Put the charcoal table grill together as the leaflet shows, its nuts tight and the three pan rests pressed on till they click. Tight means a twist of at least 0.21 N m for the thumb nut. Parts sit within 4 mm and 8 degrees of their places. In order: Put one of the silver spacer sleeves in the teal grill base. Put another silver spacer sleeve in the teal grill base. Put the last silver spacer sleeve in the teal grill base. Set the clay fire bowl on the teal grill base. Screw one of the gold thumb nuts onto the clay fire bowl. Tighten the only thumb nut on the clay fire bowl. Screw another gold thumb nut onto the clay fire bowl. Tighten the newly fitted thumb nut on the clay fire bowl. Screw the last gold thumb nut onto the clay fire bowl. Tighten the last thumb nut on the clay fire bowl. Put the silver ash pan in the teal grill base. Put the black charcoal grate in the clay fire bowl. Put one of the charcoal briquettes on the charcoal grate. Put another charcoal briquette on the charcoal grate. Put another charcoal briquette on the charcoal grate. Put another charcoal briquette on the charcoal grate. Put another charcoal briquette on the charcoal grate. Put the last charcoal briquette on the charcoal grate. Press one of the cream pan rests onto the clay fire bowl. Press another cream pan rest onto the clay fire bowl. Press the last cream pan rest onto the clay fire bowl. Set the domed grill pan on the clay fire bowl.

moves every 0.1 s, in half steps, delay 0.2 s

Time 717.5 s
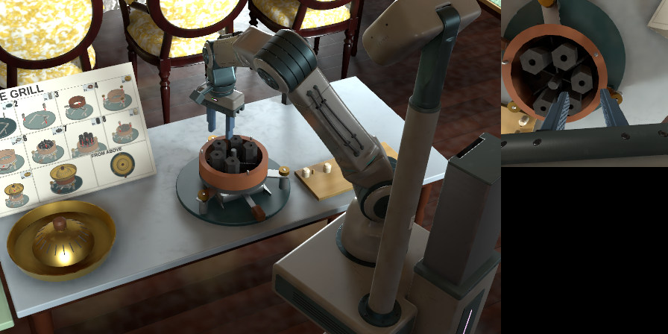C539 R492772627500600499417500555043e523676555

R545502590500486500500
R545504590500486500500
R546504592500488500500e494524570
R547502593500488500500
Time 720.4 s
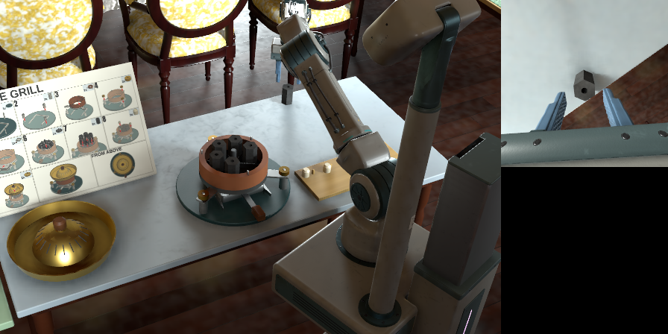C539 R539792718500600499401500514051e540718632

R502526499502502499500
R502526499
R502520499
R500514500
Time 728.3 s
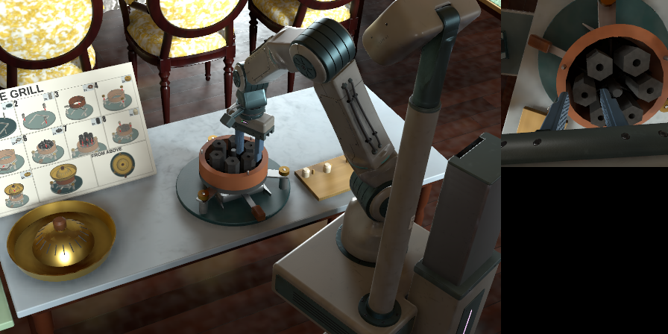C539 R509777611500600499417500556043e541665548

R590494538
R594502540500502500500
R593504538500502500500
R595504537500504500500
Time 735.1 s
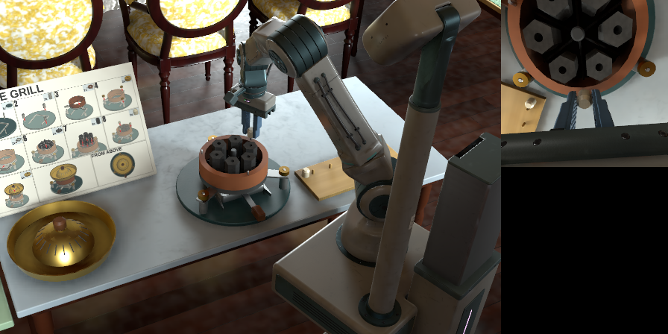C539 R510779633500600499417501556020e529672563

hold
R500502500
R500506500
R500506500
R500506500
R501506502
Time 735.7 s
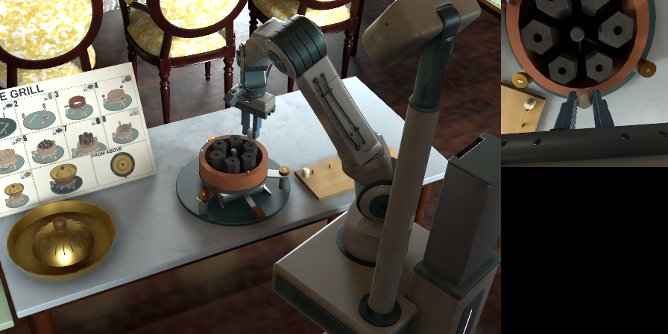C539 R510779633500600499417501556020e529672563

R500508500
hold
hold
hold
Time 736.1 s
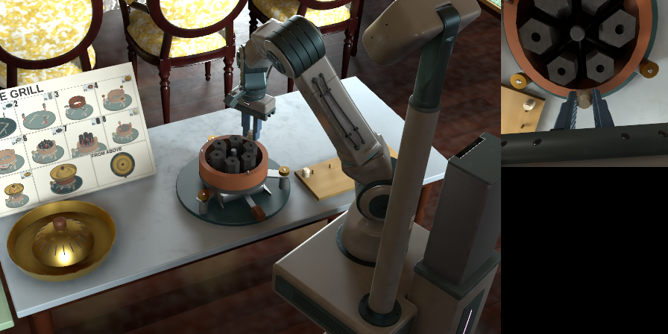C539 R510781634500600499417501556020e528673563

R500502500
R500504500
R498506501
R500508500
R500510500
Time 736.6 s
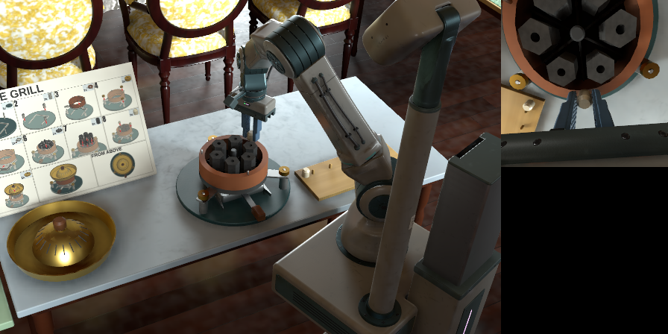C539 R510781634500600499417501556020e528673563

R499510498
hold
R497510499
hold
hold
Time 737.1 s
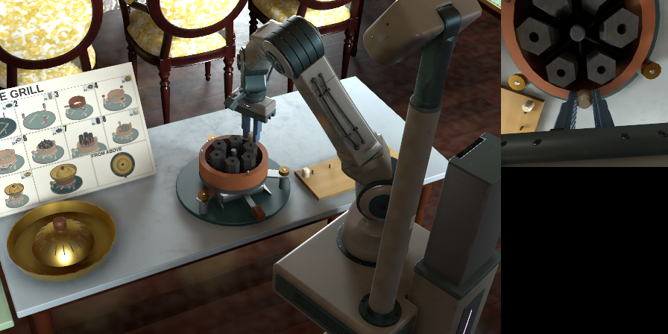C539 R510782633500600499417500556020e528673564

R497508499
R497506499
R498504501
R498502501
R497500499
hold
R497498499
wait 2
R497498499501498502515
R497498499501498502514
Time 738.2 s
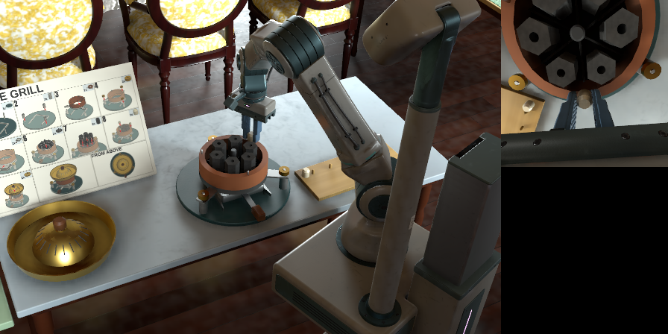C539 R510782633500600499417501556020e528673564

R500500500
hold
hold
hold
R500490500
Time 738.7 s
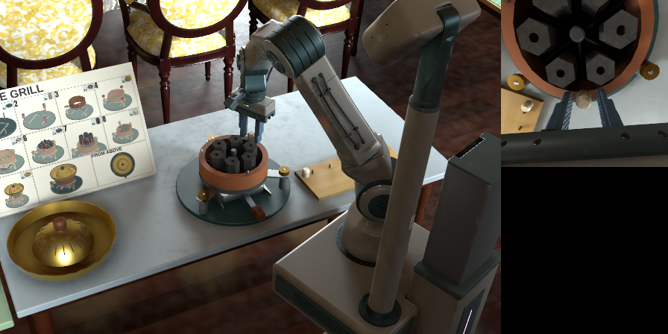C539 R510782634499600499417500555034e528673564

R501476502
R507452500500502500500
R518440498499504498500e532480480
R550454492499508498500
R582480488500512500504
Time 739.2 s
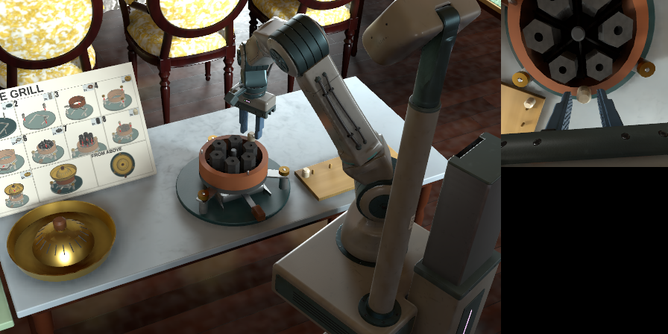C539 R511777634499600499417500556034e531671562

R601498484498514501500
R604510482498514501500e556474495
R600522479499514498500
R593536482501514497500
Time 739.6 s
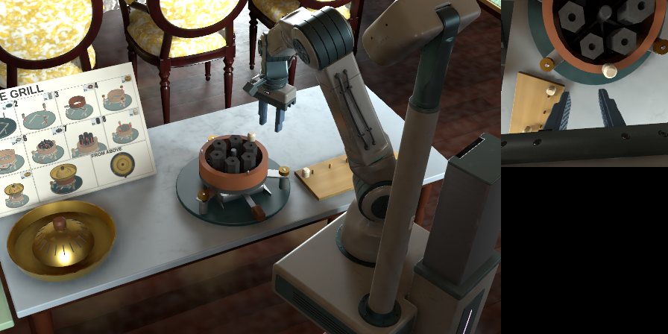C539 R522771632499600499421500561038e542665559

R570562487499512498500
R542584492499512498500
R522588498499512498500
R512578497502508499500
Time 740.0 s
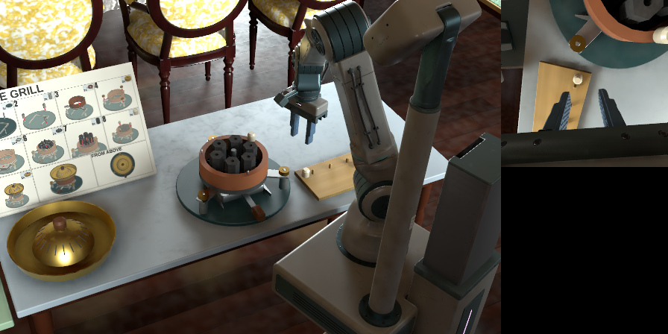C539 R544779627499600499428500569038e548663562

R508556497500504500500
R503534498500502500500
R503514501
hold
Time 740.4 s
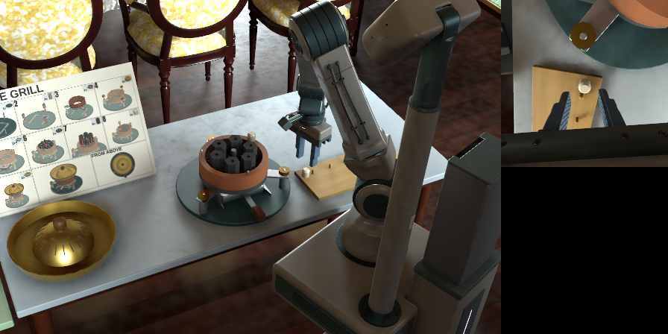C539 R547795627500600498432501574038e539669572

R500500500
hold
hold
R500504500
R499510503
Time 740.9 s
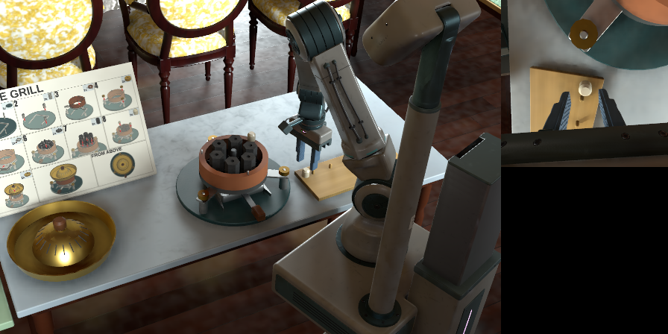C539 R547797627500600498432501574038e538669574

R498518504
R498524504
R499528503503500501500
R501530502
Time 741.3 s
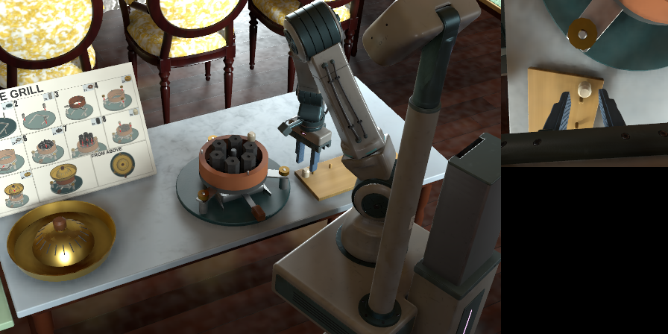C539 R547799627500600498432501574038e537671575

R502522499
R502514499
hold
R500502500
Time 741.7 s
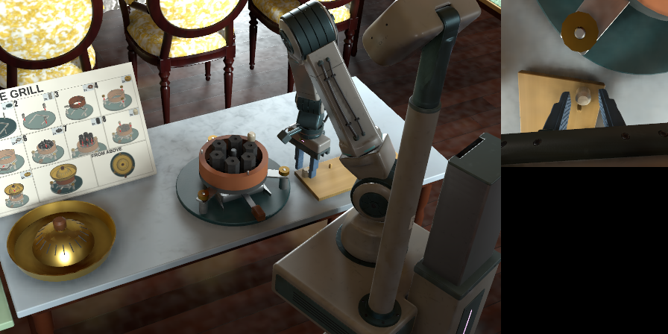C539 R547805628500600499432500574038e535673580

hold
R500500500500500500462
hold
hold
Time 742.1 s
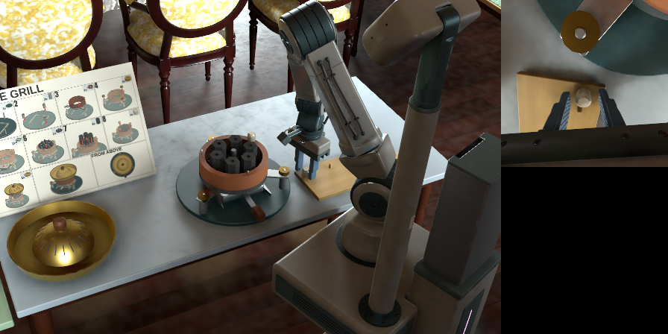C539 R547805627500600499432500574038e535673581

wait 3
R500492500
R499482498
R502468499500498500500
R502454499500494500500
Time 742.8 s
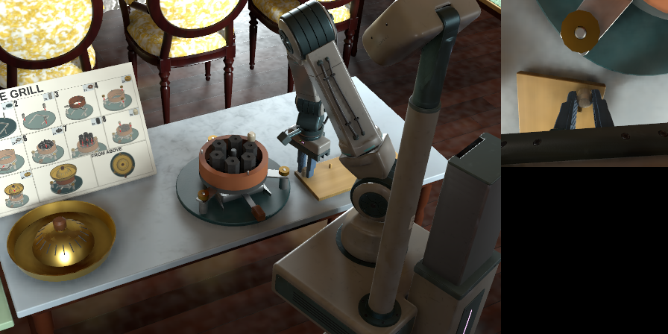C539 R547805627500600499432500574020e535673580

R500438500500482500500e528472454
R498428501500470500500
R499424503500464500500
R501424502500462500500
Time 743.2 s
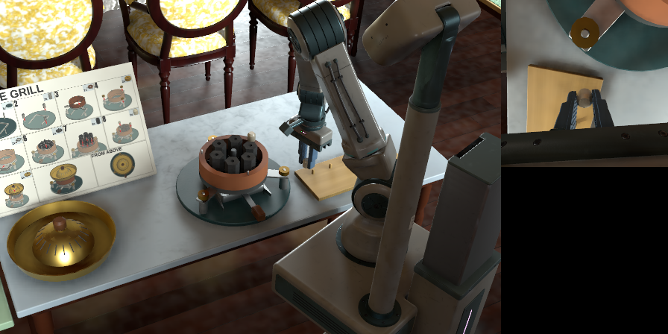C539 R547796627499600499428500570020e540668573

R498426497499462498500
R491430494499464498500
R477442482499464498500
R461458472500462500500
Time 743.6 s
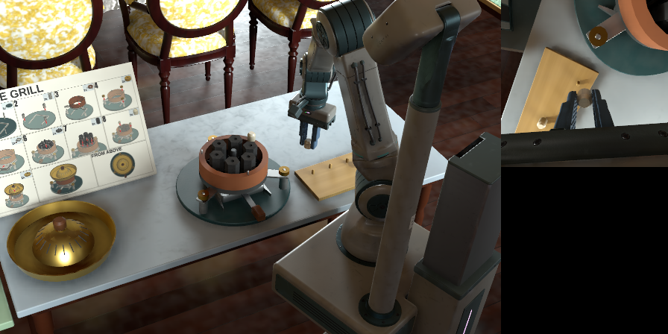C539 R547780627499600499412500548020e554661563

R448478462500462500500
R440492457498462501500
R438498454498464501500
R440500453500464500500
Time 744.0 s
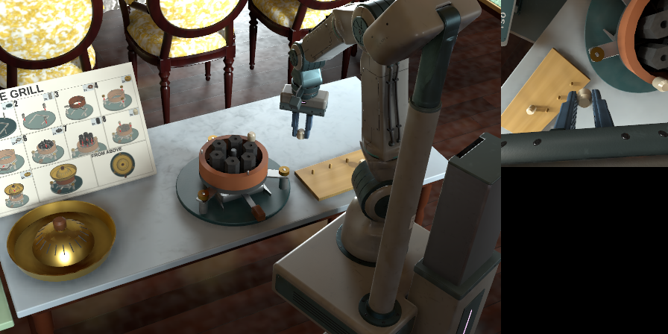C539 R540770622500600499403500523020e569657559

R441500455500462500500
R439502456498462501500
R439500456498464501500
R439498456500464500500
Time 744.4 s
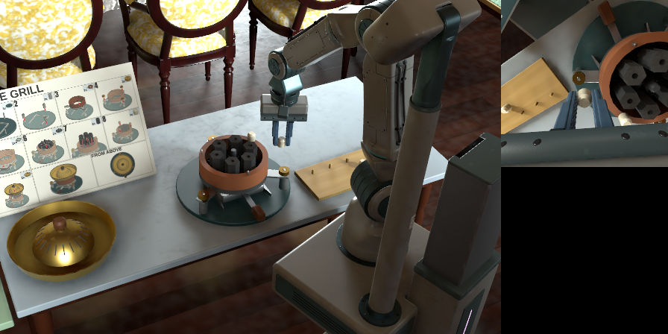C539 R527770612501600499400501496020e570657558

R439498456500464500500
R441502459498468501500
R457518470498480501500e456510478
R475534483
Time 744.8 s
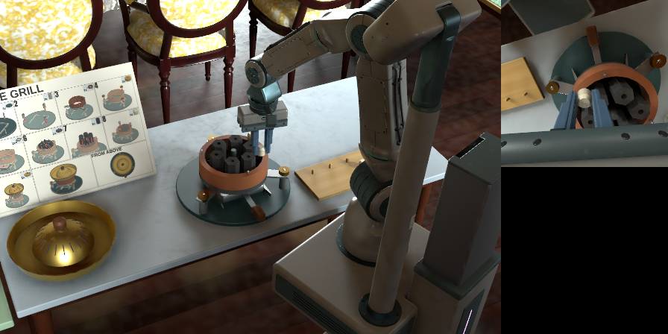C539 R515770603501600499405501470020e564658556

R489536493
R497524499
R503512501
hold
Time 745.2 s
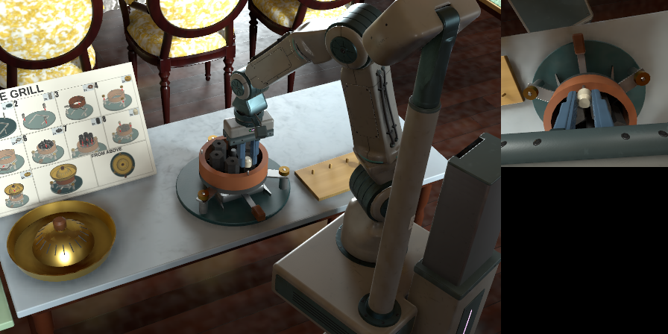C539 R508776599501600499408501461020e555660552

R500500500
hold
hold
R500502500
R500504500
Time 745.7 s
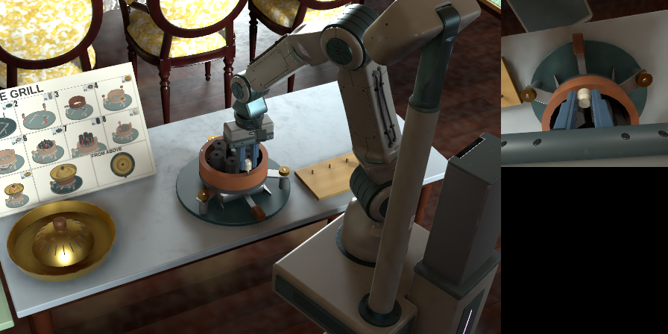C539 R508777599501600499408500461020e554660552

R502506499
hold
R502502499
hold
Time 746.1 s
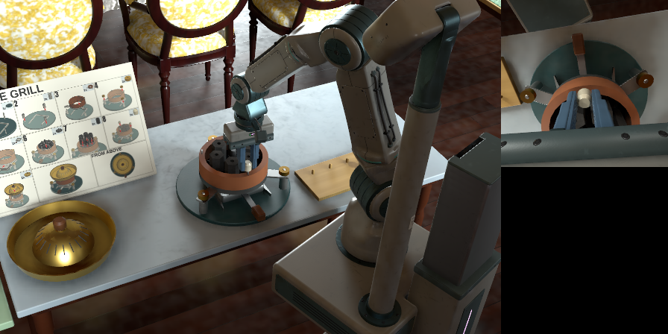C539 R508778599501600499408500461020e553661552

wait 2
R500504500
R500506500
R500508500
R500506500
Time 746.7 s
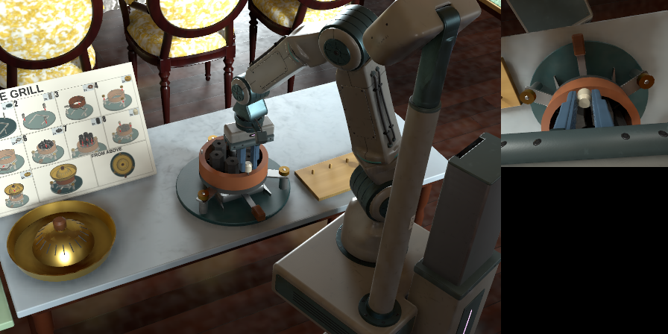C539 R508779599501600499408500461020e553661552

R500506500
R500506500
R499506498
R499502498
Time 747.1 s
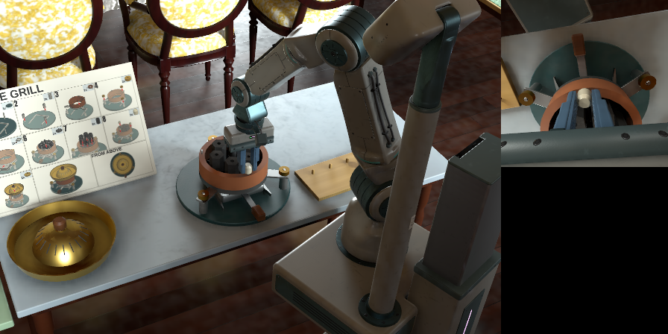C539 R508780599501600499408500462020e551661552

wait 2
R499500498
R500504500
R500506500
R498508501
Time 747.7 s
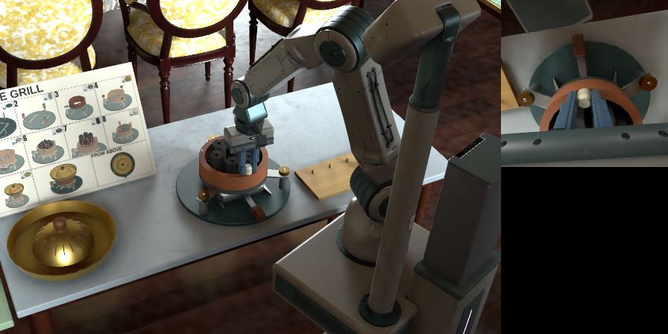C539 R508781599501600499408500462020e551661552

R500508500
R500510500
R499510498
R499510498
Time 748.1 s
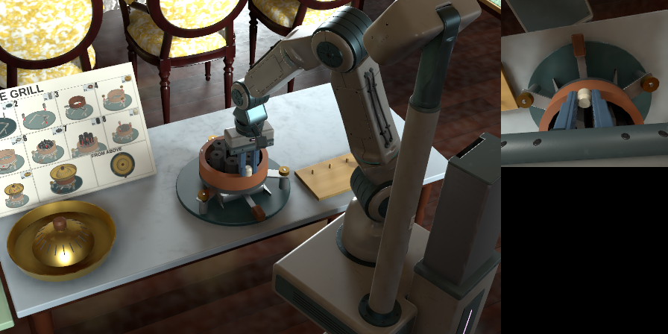C539 R509782599501600499408500461020e549662552

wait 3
R499508498
R499504498
R499502498
R499500498
hold
R499498498
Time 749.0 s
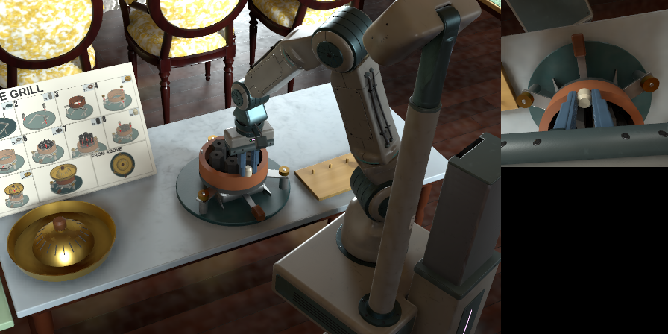C539 R509782599501600499408500461020e549662552

hold
hold
hold
R499496498
hold
hold
R499496498500500500515
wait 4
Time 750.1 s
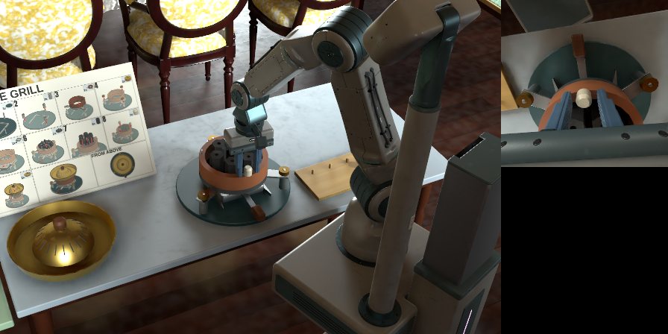C539 R508781598501600499408500461035e550662552

hold
R501490502
R501478502
R505456504
R515442509
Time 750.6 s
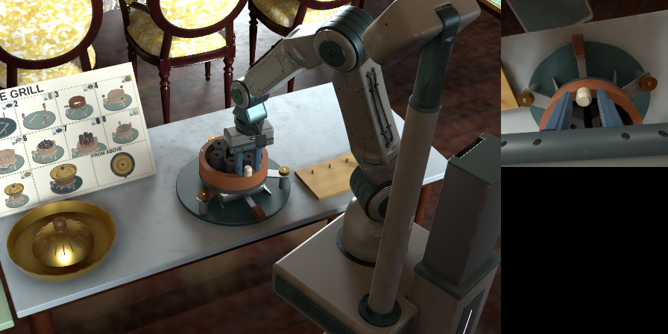C539 R508780599501600499408500461035e551661552

R544454522500496500500
R572478535500492500500
R585494541500488500500
R586500543500486500503
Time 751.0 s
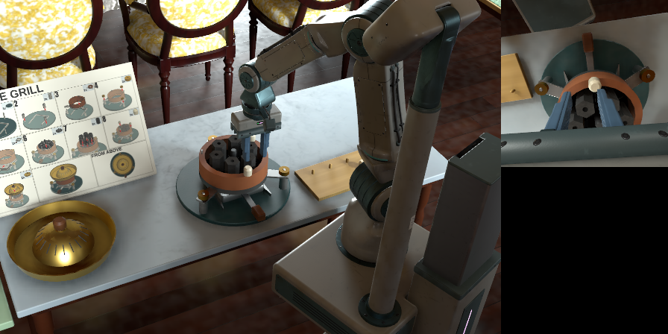C539 R512771601501600499408500460035e563658555

R590506545502486499500
R591508547502486499500
R590506545500484500500e547502515
R589504543500484500500
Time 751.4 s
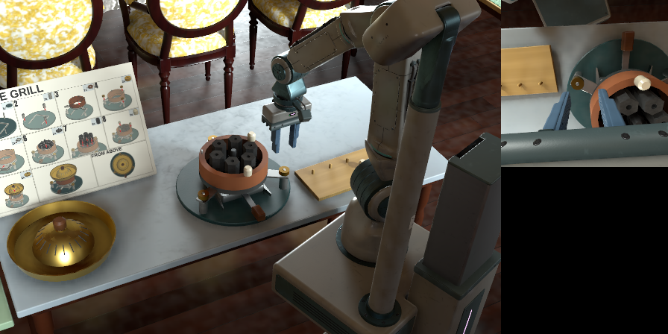C539 R533771611500600499413500451038e577657560

R589506543501486497500
R587506544501486497500e524502508
R585506545502486499500
R585502545500486500500
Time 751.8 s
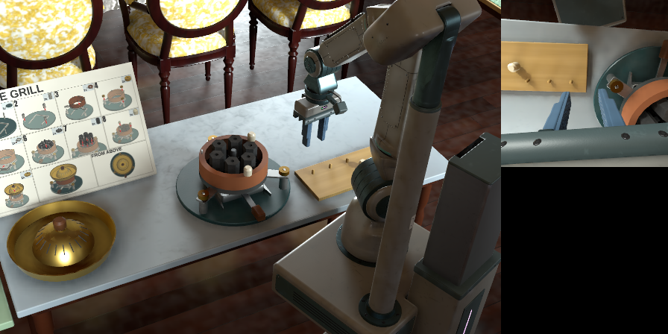C539 R552772620501600499419500442038e587657562

R588502546500486500500
R589504543502484499500
R588516542502486499500
R578530538501486497500
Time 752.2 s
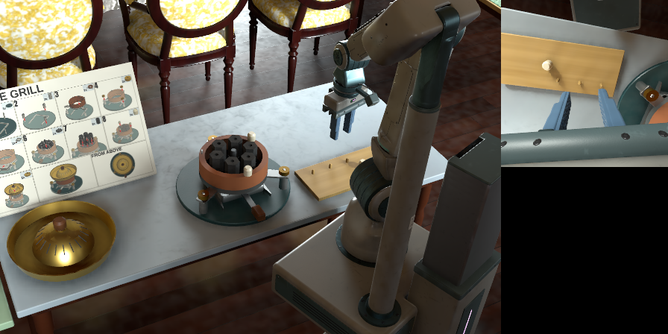C539 R567773628500600499424499434038e594659566

R554556530501486497500
R533578519502486499500
R520584509500490500500
R513574506
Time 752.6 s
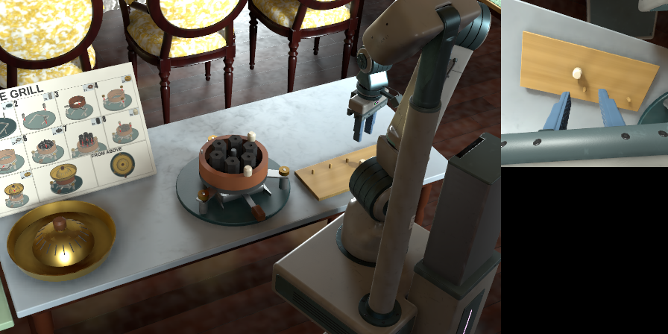C539 R584782636501600499433500426038e608664574

R508554505
R504534502502500499500
R500516500
hold
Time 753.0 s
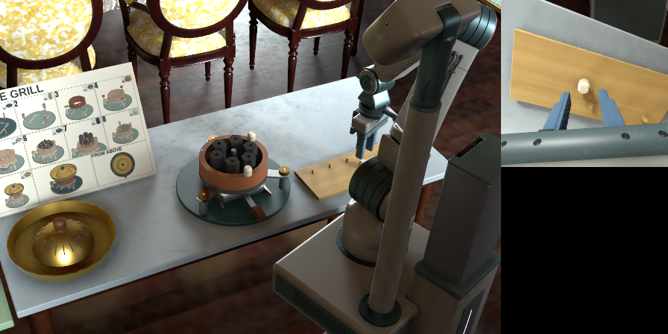C539 R587796637501600499435500424038e616671587

hold
hold
R501504502
R501510502
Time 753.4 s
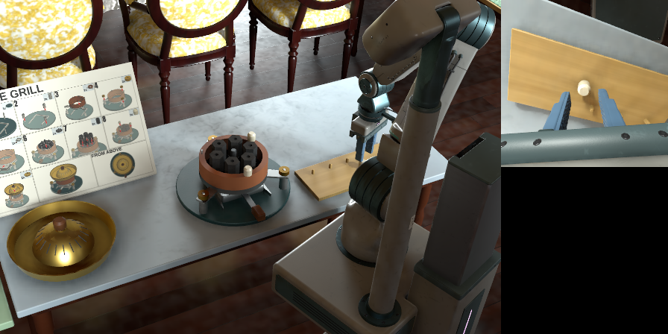C539 R587797637501600500435500424038e616671588

R501520502
R498526501
R497528499
R497528499
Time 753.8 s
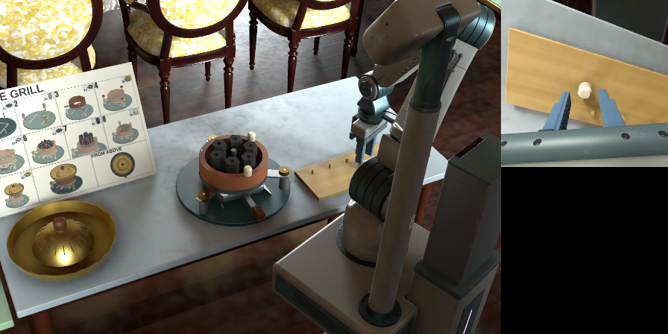C539 R587799638501600500435500424038e617673590

R500522500e512516519
R501514502
hold
hold
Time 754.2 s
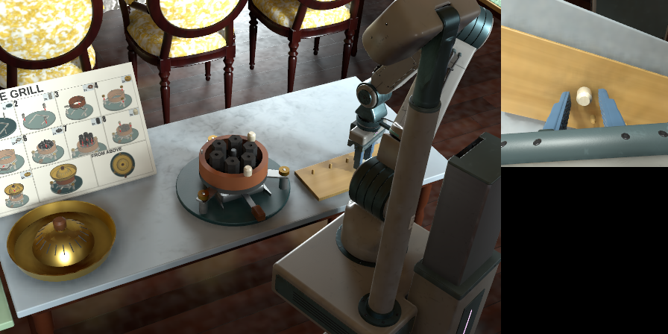C539 R587805638501600499435500424038e618676595

hold
R500500500500500500462
hold
hold
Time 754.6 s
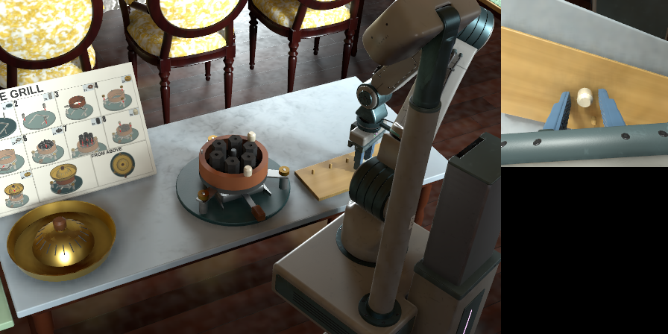C539 R587805638501600500435500424038e618676596

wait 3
R500492500
R500478500
R500456500
R500436500
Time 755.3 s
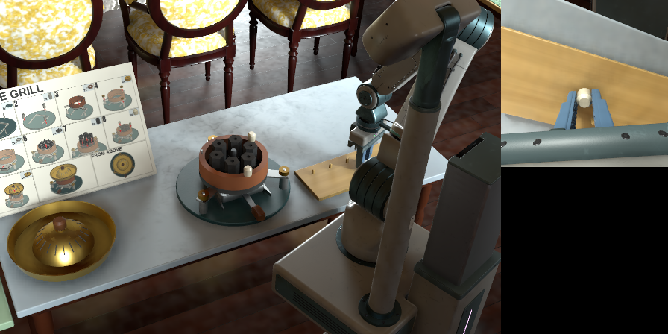C539 R587805638501600499435500424020e618676595

R498420501500496500500
R498412501500490500500
R499412498500488500500
R495416496500486500500
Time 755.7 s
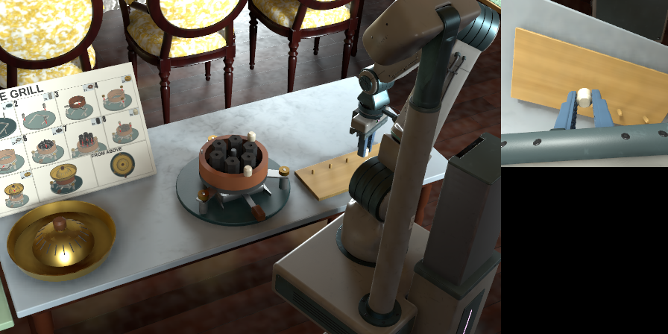C539 R587792638501600500436501423020e617671585

R472430494498486501500
R447446491498486501500
R424468489500486500500
R413488486500486500500
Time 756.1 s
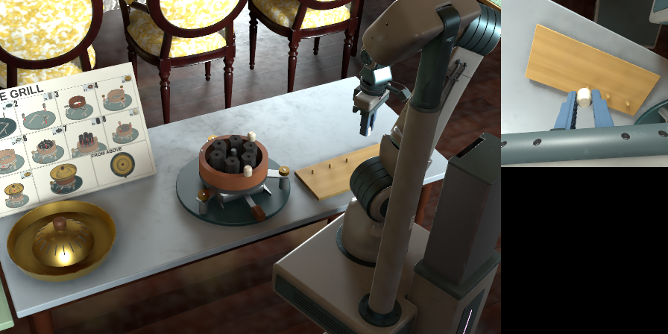C539 R585775637501600500443501418020e614665572

R409500484500486500500
R409504484498486501500
R408502482498486501500
R407502483500486500500
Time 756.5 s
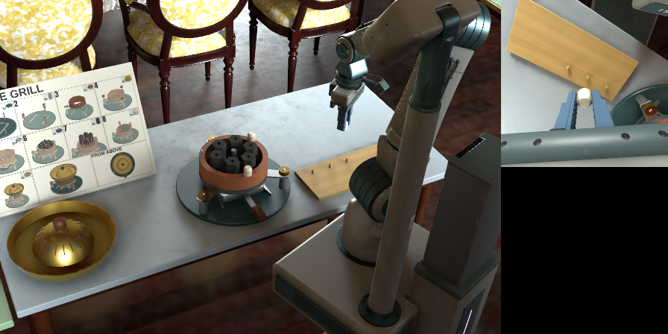C539 R568771635502600500452501412020e607663574

R405502484500486500500
R405500484501486502500
R408498485501486502500
R409496484500486500500
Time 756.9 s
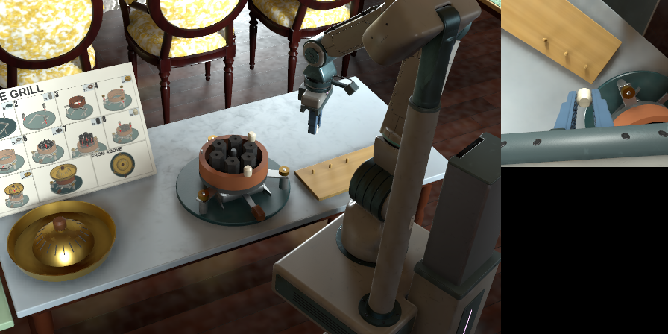C539 R548772631502600500461501408020e599663581

R407496483500486500500
R406498482498486501500
R408498482498488501500
R409498484501488502500
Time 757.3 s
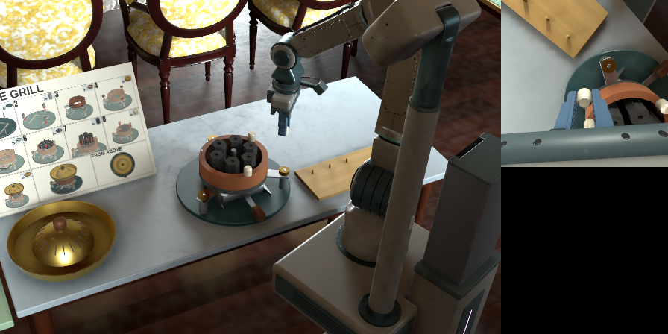C539 R529771628502600500471501404020e592665590

R409498484501486502500
R410500481501486502500
R408500482500486500500
R408500482500486500500e433526533
